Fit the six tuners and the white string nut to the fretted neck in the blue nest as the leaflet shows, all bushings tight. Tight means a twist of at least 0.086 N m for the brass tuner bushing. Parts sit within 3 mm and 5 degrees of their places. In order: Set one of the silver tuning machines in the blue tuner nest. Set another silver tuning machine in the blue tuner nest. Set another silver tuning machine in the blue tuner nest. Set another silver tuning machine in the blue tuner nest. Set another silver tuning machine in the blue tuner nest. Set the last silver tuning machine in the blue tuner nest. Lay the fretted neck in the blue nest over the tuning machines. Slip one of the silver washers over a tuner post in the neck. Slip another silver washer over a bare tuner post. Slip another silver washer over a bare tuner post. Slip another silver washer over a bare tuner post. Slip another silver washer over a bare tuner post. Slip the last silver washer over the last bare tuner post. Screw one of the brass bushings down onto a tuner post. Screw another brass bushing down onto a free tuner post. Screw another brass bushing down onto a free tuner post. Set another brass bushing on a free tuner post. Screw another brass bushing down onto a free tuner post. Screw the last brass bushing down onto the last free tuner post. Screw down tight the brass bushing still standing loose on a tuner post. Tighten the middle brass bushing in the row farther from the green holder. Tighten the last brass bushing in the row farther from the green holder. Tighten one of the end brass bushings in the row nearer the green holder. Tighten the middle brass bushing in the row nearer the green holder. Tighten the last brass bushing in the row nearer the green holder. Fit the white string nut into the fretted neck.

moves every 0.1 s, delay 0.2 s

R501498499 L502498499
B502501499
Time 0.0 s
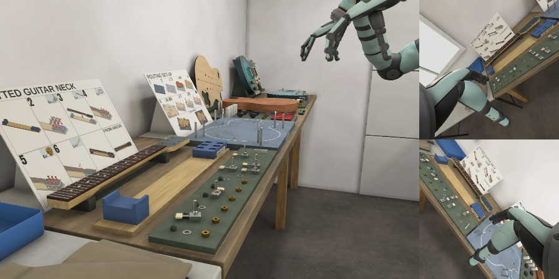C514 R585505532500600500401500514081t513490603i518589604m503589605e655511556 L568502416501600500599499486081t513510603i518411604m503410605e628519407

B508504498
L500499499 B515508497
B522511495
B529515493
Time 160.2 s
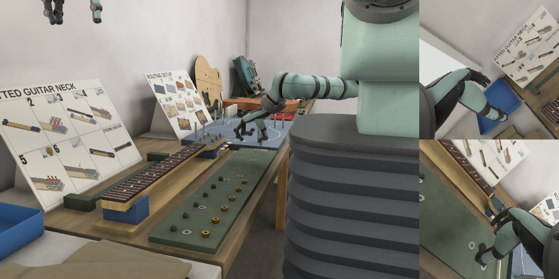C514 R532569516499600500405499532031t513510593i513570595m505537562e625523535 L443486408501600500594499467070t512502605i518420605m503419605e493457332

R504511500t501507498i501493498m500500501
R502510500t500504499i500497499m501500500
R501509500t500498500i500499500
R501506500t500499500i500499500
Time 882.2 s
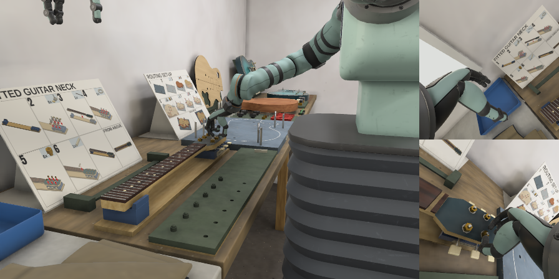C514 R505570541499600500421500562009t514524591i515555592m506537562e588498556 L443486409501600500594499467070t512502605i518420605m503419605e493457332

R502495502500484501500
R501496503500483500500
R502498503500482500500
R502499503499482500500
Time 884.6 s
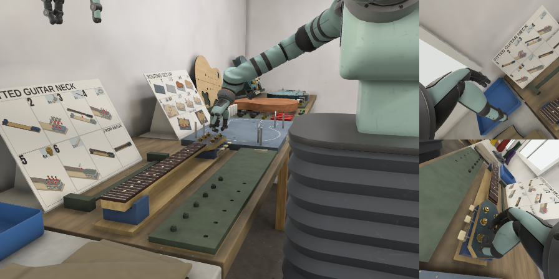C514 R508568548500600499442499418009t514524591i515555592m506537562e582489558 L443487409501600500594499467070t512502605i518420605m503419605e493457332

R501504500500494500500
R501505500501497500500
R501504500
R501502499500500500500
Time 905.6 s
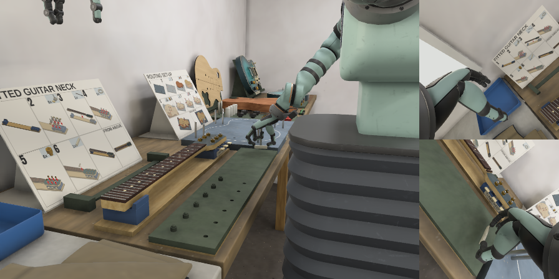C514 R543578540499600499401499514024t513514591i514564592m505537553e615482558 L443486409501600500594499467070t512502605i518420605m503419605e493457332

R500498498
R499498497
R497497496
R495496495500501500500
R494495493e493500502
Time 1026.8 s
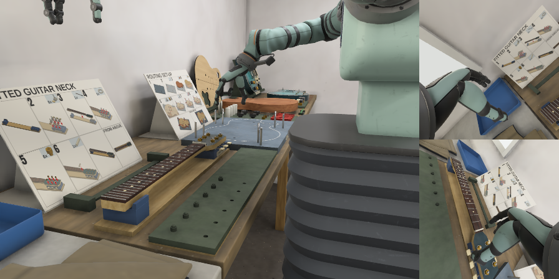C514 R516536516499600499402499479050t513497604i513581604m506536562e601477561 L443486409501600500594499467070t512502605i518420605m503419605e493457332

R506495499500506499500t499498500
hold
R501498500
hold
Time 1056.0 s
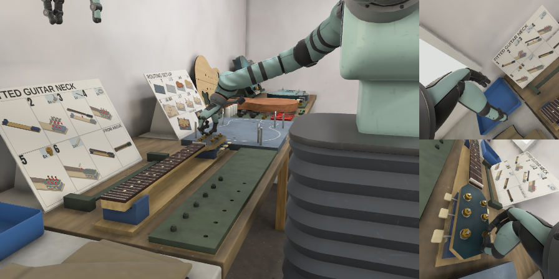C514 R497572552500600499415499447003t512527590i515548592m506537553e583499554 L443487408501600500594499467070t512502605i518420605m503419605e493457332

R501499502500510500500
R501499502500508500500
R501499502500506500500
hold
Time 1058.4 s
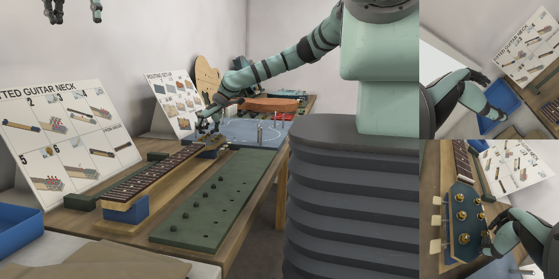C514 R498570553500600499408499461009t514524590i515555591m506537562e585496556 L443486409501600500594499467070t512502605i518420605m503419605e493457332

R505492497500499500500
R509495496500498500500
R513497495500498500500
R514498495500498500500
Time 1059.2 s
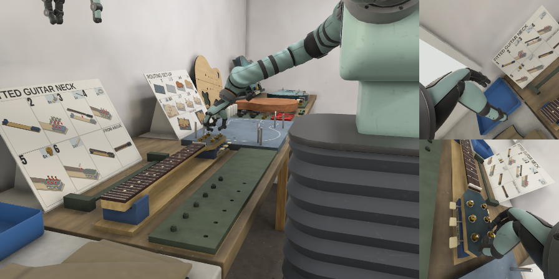C514 R506568550499600500410499457009t514524590i515555591m506537562e592492558 L443486409501600500594499467070t512502605i518420605m503419605e493457332

R504504498499499500500
R502504499
R501504499
R501503499
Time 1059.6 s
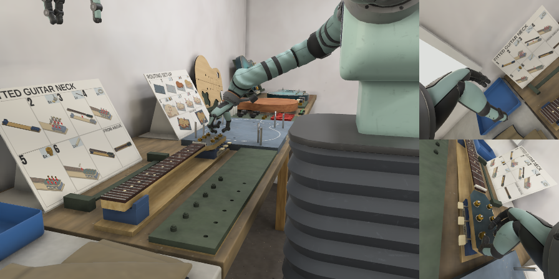C514 R508570549499600499411499455009t514524590i515555591m506537562e594493558 L443486409501600500594499467070t512502605i518420605m503419605e493457332

R501502499
R501501499
hold
R501499500
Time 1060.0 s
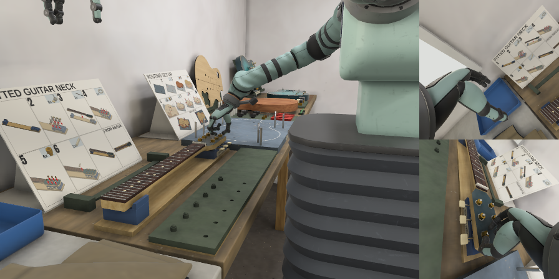C514 R508571549500600499411499455009t514524590i515555591m506537562e593494557 L443486409501600500594499467070t512502605i518420605m503419605e493457332

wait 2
Rt501502500i500497500
Rt501505500i501495500
hold
Ri500495500
Rt500497500i500495500
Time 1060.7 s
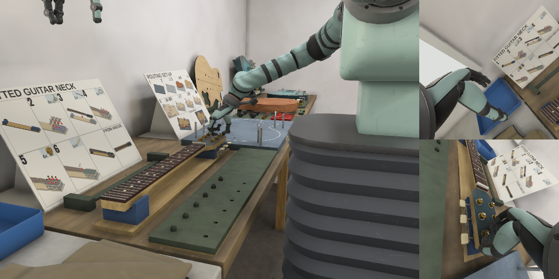C514 R508572549500600499411499455005t515526591i515552592m506537562e593494557 L443486409501600500594499467070t512502605i518420605m503419605e493457332

Ri500497500
Rt500504497i501495497m500500499
R501499499t501511494i502491493m500500497
Rt502516492i503487491
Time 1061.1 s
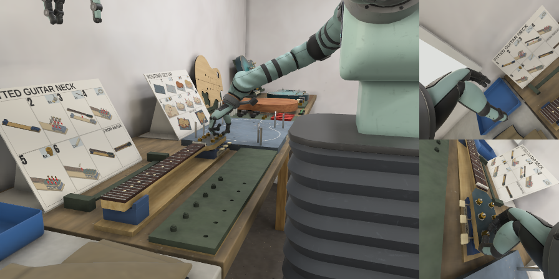C514 R508572549500600499411499455004t515525590i515548592m506537562e593494557 L443486409501600500594499467070t512502605i518420605m503419605e493457332

Rm500500497
Rt502516492i503485491m500500497
hold
Rm500500497
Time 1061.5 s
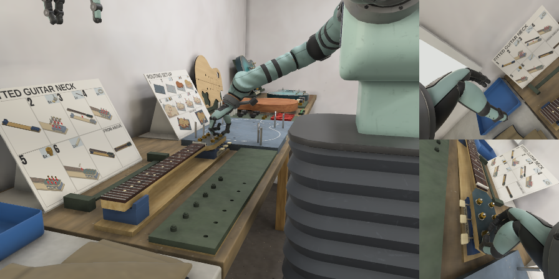C514 R508572549500600499411499455003t515527590i515548591m506537558e593494557 L443486409501600500594499467070t512502605i518420605m503419605e493457332

Ri503485490
R501499499501502500500
R501499499500506500500m500500498
R501499499500509500500
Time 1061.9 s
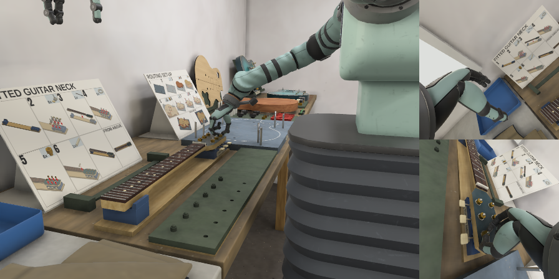C514 R508571549500600499410499456003t515527590i516548592m506537555e593494558 L443486409501600500594499467070t512502605i518420605m503419605e493457332

R501499499500510500500
R501499500500510500500m500501498
R501499500500511500500
R502499500500511500500
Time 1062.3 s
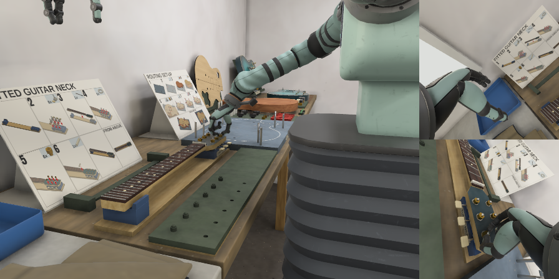C514 R508571549500600499405500470003t513527590i516548592m506537554e594492558 L443486409501600500594499467070t512502605i518420605m503419605e493457332

R501499500500511501500
R501499501500511500500
R502500501500511500500
R502500501500512500500
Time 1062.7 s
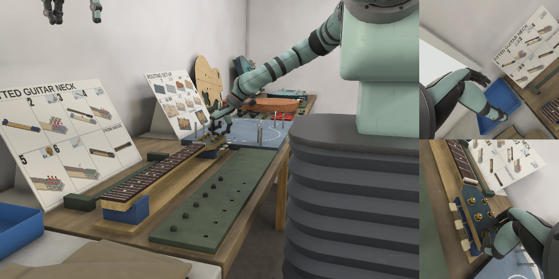C514 R508571549500600499401499486004t512527590i516548592m506538552e595491558 L443486408501600500594499467070t512502605i518420605m503419605e493457332

R502500501500511500500
R502500501500509500500
R502500501500507500500t507516491
R502500501500505500500
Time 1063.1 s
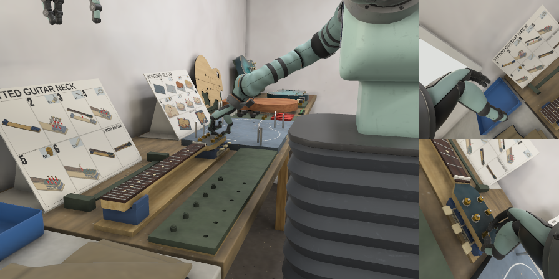C514 R508571549499600499400499502004t510527590i516548592m506538552e597493558 L443486408501600500594499467070t512502605i518420605m503419605e493457332

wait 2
Rt506513494i502488493
Rt502505498i500496498
Rt500499500i500501500
Rt500498500
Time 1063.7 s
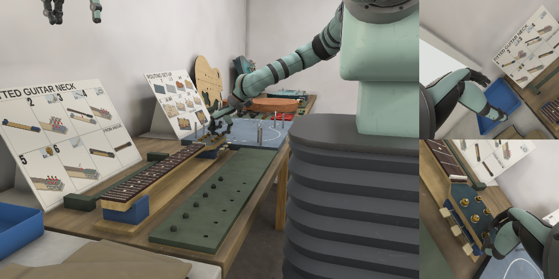C514 R508571549499600499400499506004t510527591i516548592m506538552e597494558 L443486408501600500594499467070t512502605i518420605m503419605e493457332

Rt500497500i500502500
R501499501t500497500i500503500
Rt500497500i500504500
Rt500499500i500504500
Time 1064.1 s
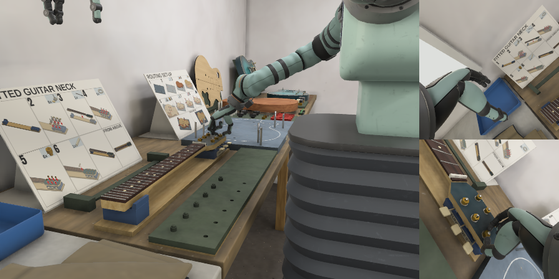C514 R508572550500600499400500506008t510524590i516551592m506538552e597495557 L443486409501600500594499467070t512502605i518420605m503419605e493457332

Rt501500500m500499502
Rt503501500m500499505
Rt503501500i499500499
Rt503501500m500500505
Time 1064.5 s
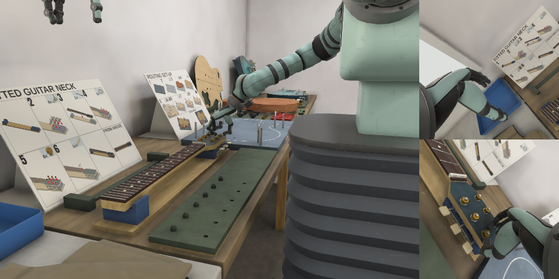C514 R508572550500600499400500506009t512524590i516555592m506537555e597494557 L443486409501600500594499467070t512502605i518420605m503419605e493457332

Rm500500505
Rm500500505
R501497499
R501495499
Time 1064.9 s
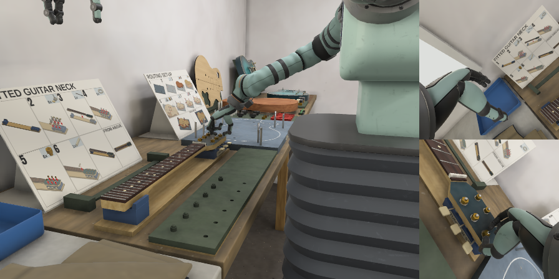C514 R508572550500600499400500506009t514524590i515554591m506537561e597495557 L443486409501600500594499467070t512502605i518420605m503419605e493457332

R500492499500501500500
R500491498500502500500
R500492496500503500500
R499493493500504500500
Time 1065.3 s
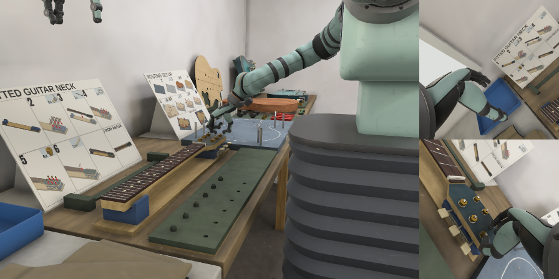C514 R508569550500600499400500508008t514524590i515554591m506537562e598493558 L443486409501600500594499467070t512502605i518420605m503419605e493457332

R497495488500506500500
R496498486500507500500
R495499485500507500500
R496499486500507500500
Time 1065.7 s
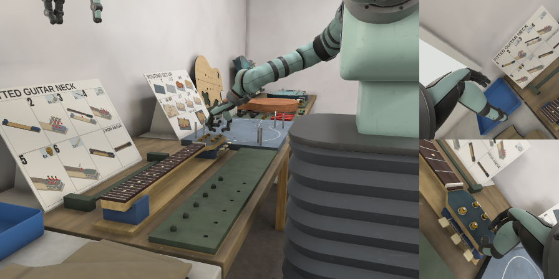C514 R506568546500600499401500516008t514524590i515554591m506537562e597496557 L443486409501600500594499467070t512502605i518420605m503419605e493457332

R497501489501506501500
R498503493501504501500
R500504496
R501505498
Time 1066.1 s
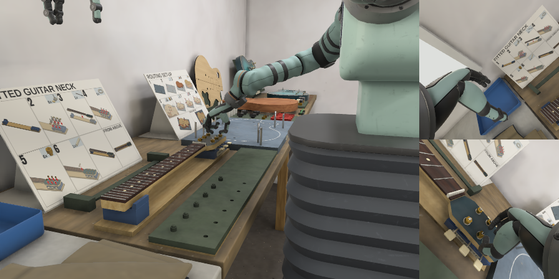C514 R504569541499600500403499525008t514524590i515554591m506537562e596502555 L443486409501600500594499467070t512502605i518420605m503419605e493457332

R501504499
R501503499
R501502500
R501501500
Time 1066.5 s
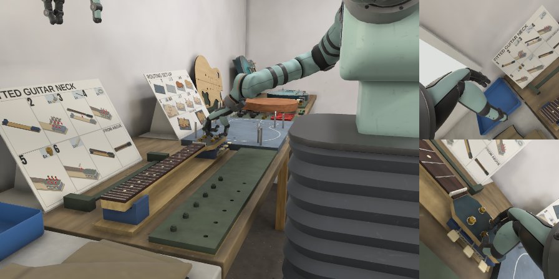C514 R504571540499600500403499525008t514524590i515554591m506537562e596503554 L443486409501600500594499467070t512502605i518420605m503419605e493457332

hold
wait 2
R501498499t501504500i501495500
hold
hold
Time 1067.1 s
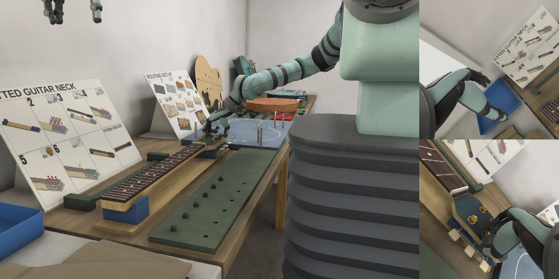C514 R505572541499600500403499525008t514524590i515554591m506537562e596504554 L443486409501600500594499467070t512502605i518420605m503419605e493457332

Rt500498500i500495500
Ri500497500
Rt501504498i501495498m500500499
Rt501511495i502491494m500500497
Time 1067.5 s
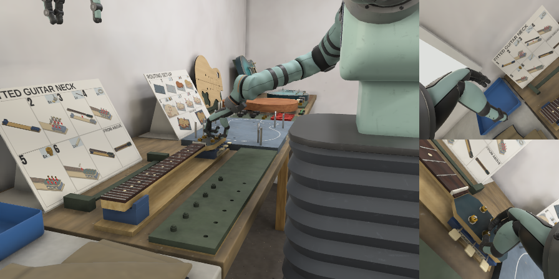C514 R505572540499600500403499525005t514526591i515549592m506537562e596504554 L443486409501600500594499467070t512502605i518420605m503419605e493457332

Rt502516492i503487491
Rm500500497
Rt502516492i503485491m500500497
hold
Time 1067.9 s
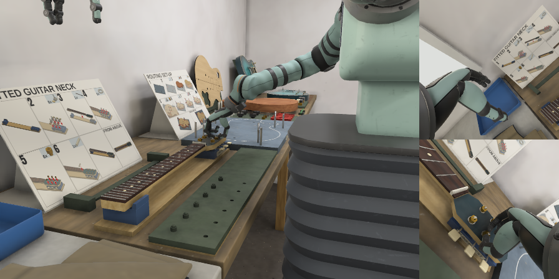C514 R504572540499600500403499525003t514527590i515548591m506537560e596504554 L443486409501600500594499467070t512502605i518420605m503419605e493457332

Ri503485490m500500497
Rt502516491
R501499500500502500500
R501499500500505500500m500500498
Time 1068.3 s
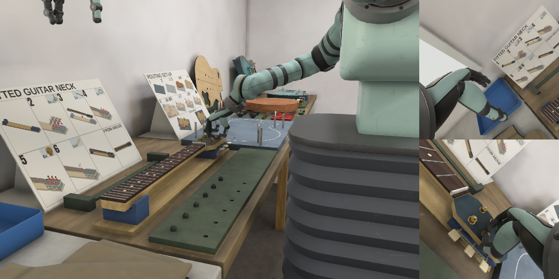C514 R505572541499600500403499525003t515527591i516548592m506537556e596503554 L443486409501600500594499467070t512502605i518420605m503419605e493457332

R501499500500507500500
R501499499500509500500
R501499500500511500500m500501498e497506497
R502499500500512500500
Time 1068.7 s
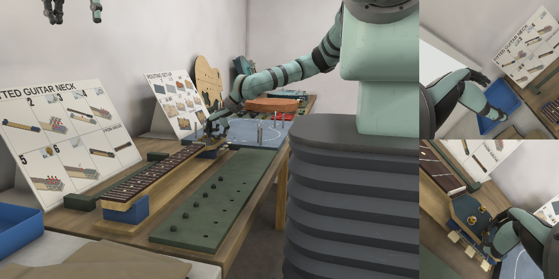C514 R505572541499600500406499533003t514527591i516548592m506537554e596506553 L443486408501600500594499467070t512502605i518420605m503419605e493457332

R502499500500511500500
R502499500500511500500
R502499500500512500500
R502499500500512500500
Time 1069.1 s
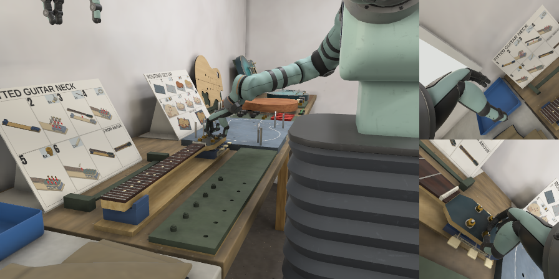C514 R505572541499600500414499551003t512527591i516548592m506538552e595509551 L443486408501600500594499467070t512502605i518420605m503419605e493457332

R502499500500511500500
R502499501500511500500
R503499501500511500500t507516491
R503499501500509500500
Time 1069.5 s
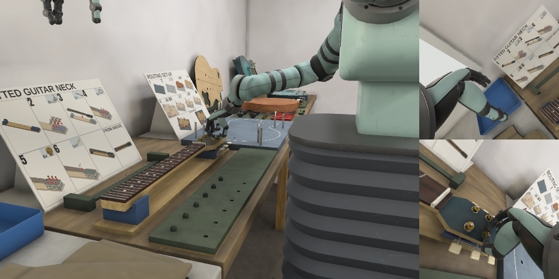C514 R505572540499600500422500563004t511527591i516548592m506538552e593513549 L443486408501600500594499467070t512502605i518420605m503419605e493457332

R503499501500506500500
hold
hold
Rt506513493i501488492
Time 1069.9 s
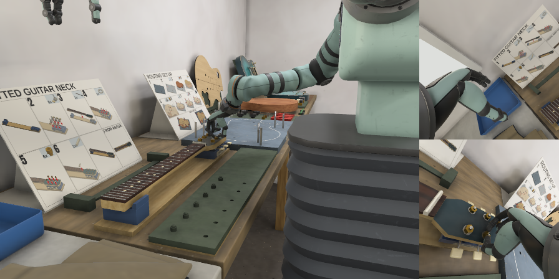C514 R505572541499600500430500571004t511527591i517548592m506538552e592515547 L443487408501600500594499467070t512502605i518420605m503419605e493457332

Rt502505498i500496498
Rt500499500i500501500
Rt500498500
Rt500497500i500502500
R501499500t500497500i500502500
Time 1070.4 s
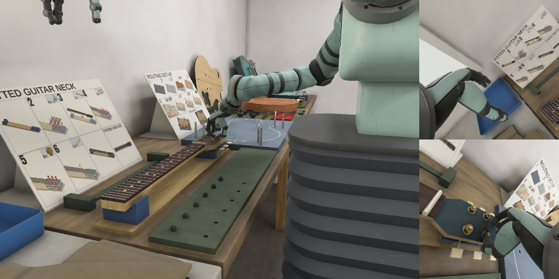C514 R505572541499600500430500571005t511526591i517549592m506538552e593515547 L443486408501600500594499467070t512502605i518420605m503419605e493457332

Rt499496500i499504500
Rt500498500i500504500
Ri499504499m500500502
Rt502501500i499502499m500499505
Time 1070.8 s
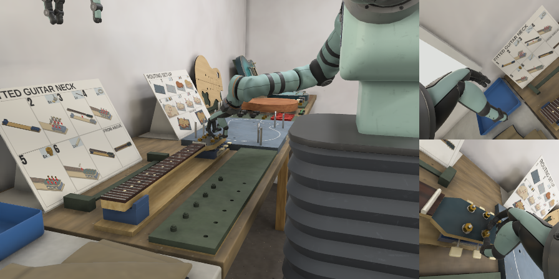C514 R505572541499600500430500572010t510523591i516553592m506538552e593515547 L443486409501600500594499467070t512502605i518420605m503419605e493457332

Rt503501500
Rt503501500i499499500m500500505
Rt502501500m499500505
hold
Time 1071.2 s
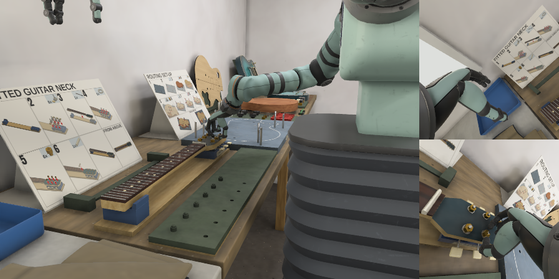C514 R505572541499600500430500571010t513523591i515555592m506537557e593515547 L443486409501600500594499467070t512502605i518420605m503419605e493457332

R501497500500499500500t501501500m500500503
R501496500500498500500m500500502
R501493499500496500500
R501491499500494500500
